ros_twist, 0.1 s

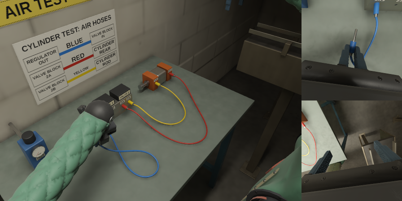R 739 -623 376, 0 1 -100, 0 -100 -1, 110. L 650 286 98, 33 -3 -94, -10 -100 0, 14. Camera 102 510 783, 57 -50 -65, -66 -75 0

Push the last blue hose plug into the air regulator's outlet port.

right_twist: {linear: {x: 0.001, y: 0.001, z: 0.000}, angular: {x: 0.00, y: 0.00, z: 0.00}}
right_gripper: {position: 0.110}
left_twist: {linear: {x: -0.023, y: 0.257, z: -0.011}, angular: {x: 0.02, y: -0.02, z: 0.51}}
left_gripper: {position: 0.000}
